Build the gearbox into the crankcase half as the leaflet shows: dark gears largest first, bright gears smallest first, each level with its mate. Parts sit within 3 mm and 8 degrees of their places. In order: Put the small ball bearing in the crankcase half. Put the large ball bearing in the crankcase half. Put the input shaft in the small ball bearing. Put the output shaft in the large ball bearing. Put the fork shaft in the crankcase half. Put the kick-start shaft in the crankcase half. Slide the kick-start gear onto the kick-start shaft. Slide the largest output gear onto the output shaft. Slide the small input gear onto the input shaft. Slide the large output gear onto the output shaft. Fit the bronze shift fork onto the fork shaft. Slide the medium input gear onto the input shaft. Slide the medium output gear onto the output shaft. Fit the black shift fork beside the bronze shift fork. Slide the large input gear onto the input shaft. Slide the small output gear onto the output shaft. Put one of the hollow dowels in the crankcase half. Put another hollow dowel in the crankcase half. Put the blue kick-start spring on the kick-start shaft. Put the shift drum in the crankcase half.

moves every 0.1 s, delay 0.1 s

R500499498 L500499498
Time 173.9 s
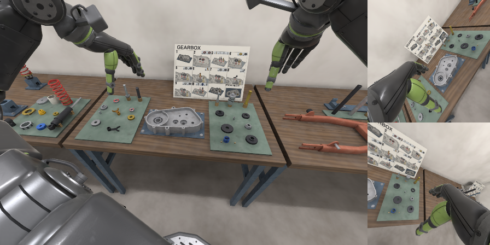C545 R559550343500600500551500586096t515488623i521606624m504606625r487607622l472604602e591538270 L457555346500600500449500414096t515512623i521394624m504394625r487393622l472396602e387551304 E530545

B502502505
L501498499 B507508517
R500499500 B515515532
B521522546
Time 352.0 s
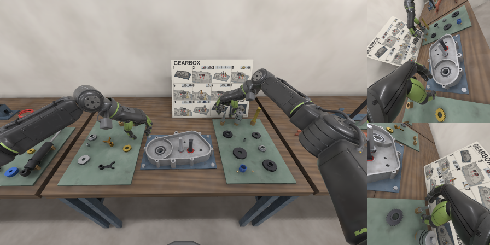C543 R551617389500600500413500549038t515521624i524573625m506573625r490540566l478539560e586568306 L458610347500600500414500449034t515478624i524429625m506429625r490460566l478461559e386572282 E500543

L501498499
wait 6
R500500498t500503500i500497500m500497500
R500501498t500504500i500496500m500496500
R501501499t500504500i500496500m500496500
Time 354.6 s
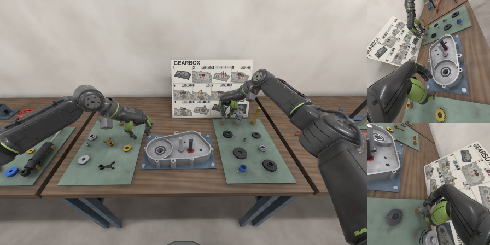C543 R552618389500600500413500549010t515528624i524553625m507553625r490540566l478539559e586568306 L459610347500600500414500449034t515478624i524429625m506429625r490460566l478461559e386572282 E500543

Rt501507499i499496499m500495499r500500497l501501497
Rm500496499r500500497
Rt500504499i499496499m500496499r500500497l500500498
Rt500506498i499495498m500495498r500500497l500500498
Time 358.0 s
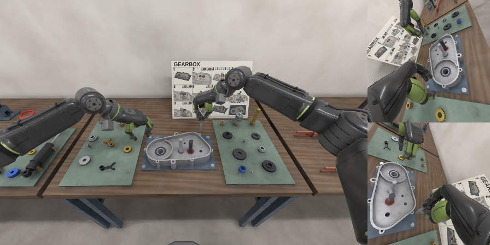C543 R515604366500600500413500549000t516535624i524550625m506548625r490543556l478542551e592562304 L457611348500600500414500448034t515478624i524429625m506429625r490460566l478461559e384572282 E500543

R471499478
R472500480
R474503481
R483508487
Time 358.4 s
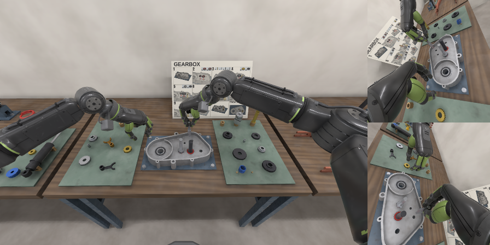C543 R502604358500600500413500549000t516535624i524550625m506548625r490543556l478542551e588561306 L457611348500600500414500448034t515478624i524429625m506429625r490460566l478461559e384572283 E500543

R493512493
R499512497
R501510499 L501499499
hold
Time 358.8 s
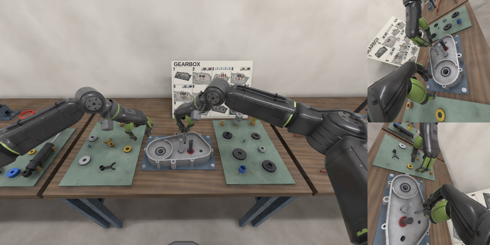C543 R499609355500600500413500549000t516535624i524550625m506548625r490543556l478542551e586563307 L457611348500600500414500448034t515478624i524429625m506429625r490460566l478461559e384572283 E500543

hold
R501499499
hold
hold
hold
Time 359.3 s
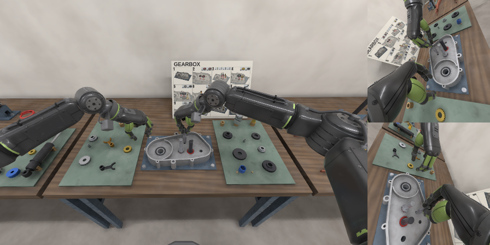C543 R499610355500600500413500549000t516535624i524550625m506548625r490543556l478542551e586564307 L457611348500600500414500448034t515478624i524429625m506429625r490460566l478461559e384572283 E500543

R501498500
hold
hold
R501499499
hold
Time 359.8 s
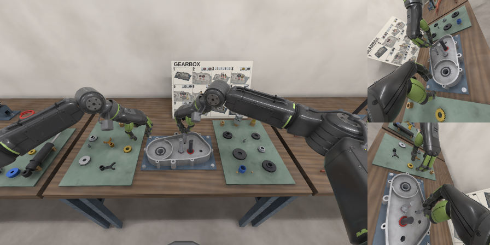C543 R499610355500600500413500549000t516535624i524550625m506548625r490543556l478542551e586564307 L457611348500600500414500448034t515478624i524429625m506429625r490460566l478461559e384572283 E500543

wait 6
R501500500500500502500
R502501502499500504500
R503501502499500504500 L501499499
R503501501499500504500
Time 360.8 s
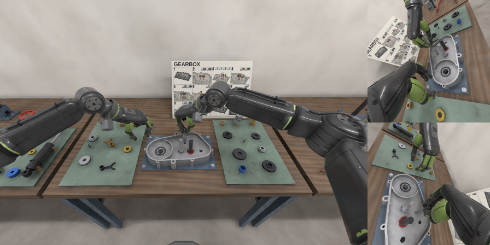C543 R499611356497600499413498549000t516535624i524550625m506548625r490543556l478542551e587566306 L457611348500600500414500448034t515478624i524429625m506429625r490460566l478461559e384572283 E500543

R502502500499500503500
R501501500
hold
R500499499
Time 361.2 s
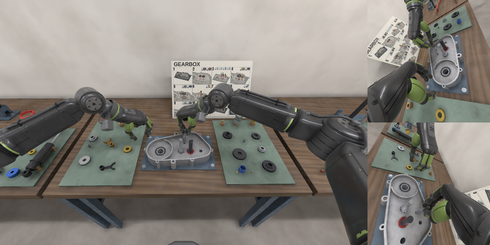C543 R500612357494600498413495549000t516535624i524550625m506548625r490543556l478542551e588567306 L457611348500600500414500448034t515478624i524429625m506429625r490460566l478461559e384572283 E500543

hold
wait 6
R500499498
R499500497
R500501498
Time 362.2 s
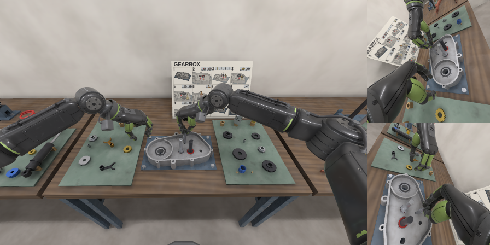C543 R500612356494600498413495549000t516535624i524550625m506548625r490543556l478542551e588568306 L457611348500600500414500448034t515478624i524429625m506429625r490460566l478461559e384572283 E500543

R500502499
R501502499
R501502498
hold
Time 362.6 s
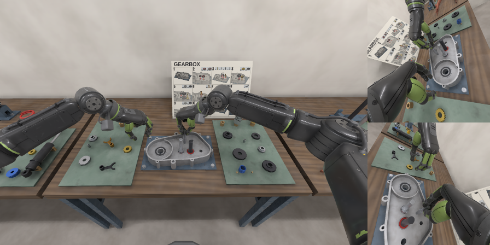C543 R499613356494600498413496549000t516535624i524550625m506548625r490543556l478542551e588568306 L457611348500600500414500448034t515478624i524429625m506429625r490460566l478461559e384572283 E500543

R501501499
hold
hold
hold
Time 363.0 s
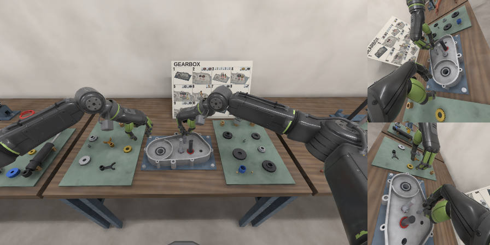C543 R500614356494600498413496549000t516535624i524550625m506548625r490543556l478542551e588569305 L457611348500600500414500448034t515478624i524429625m506429625r490460566l478461559e384572283 E500543

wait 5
R500501499
R500503499
R501505499
R501505500
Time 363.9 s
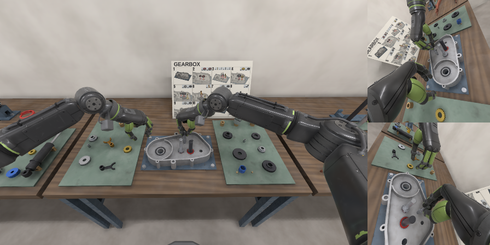C543 R499615356494600498413495549000t516535624i524550625m506548625r490543556l478542551e588569305 L457611348500600500414500448034t515478624i524429625m506429625r490460566l478461559e384572283 E500543

R501504500
R501503499
R501503499
R501502499
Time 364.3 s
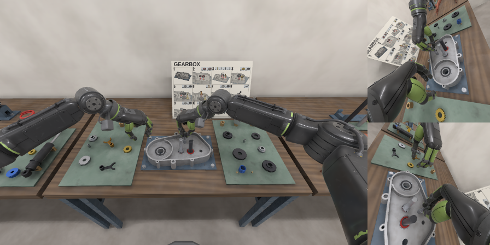C543 R499618356494600498413495549000t516535624i524550625m506548625r490543556l478542551e588570305 L457611348500600500414500448034t515478624i524429625m506429625r490460566l478461559e384572283 E500543

hold
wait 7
Rt500507498i499496498m500498498
R500500499t500502500i500503500m501505500r500500503l501499503
Rt499497501i501513502m501513501r500496505l501497505
